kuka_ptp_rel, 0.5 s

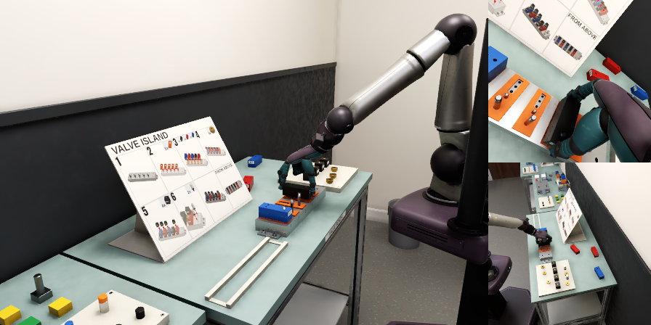R joints -62 8 -10 120 -40 23 64, 350 328 70, -1 4 -100, 92 40 1, 81, tips 15 -1 125, 24 97 127, 6 93 126, -10 42 56, -22 42 51. Torso joints 549. Base. Camera -401 1072 472, 77 -56 -29, -60 -80 -3

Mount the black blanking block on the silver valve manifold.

PTP_REL {A1 -0.23, A2 0.59, A3 -0.32, A4 0.31, A5 -1.15, A6 -0.76, A7 1.31}
GRIP(65.9)
SET_thumb({thumb_x -0.7, thumb_y -4.9, thumb_z 0.1})
SET_index({index_x -0.9, index_y 1.3, index_z 0.4})
SET_middle({middle_x 0.0, middle_y 1.5, middle_z 1.0})
